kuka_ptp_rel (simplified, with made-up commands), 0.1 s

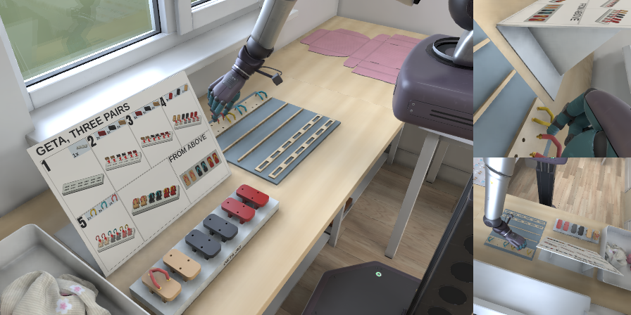R joints -1 82 -24 71 -85 -58 12, 637 -9 68, 35 -1 -94, 10 99 3, 18, tips 15 22 124, 15 68 126, 7 44 68, -10 41 61, -21 40 55. Torso joints 864. Base. Camera 58 839 703, 41 -67 -61, -85 -52 0

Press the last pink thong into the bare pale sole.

PTP_REL {A1 -1.16, A2 -2.43, A3 0.59, A4 5.18, A5 1.52, A6 0.63, A7 -3.04}
GRIP(3.8)
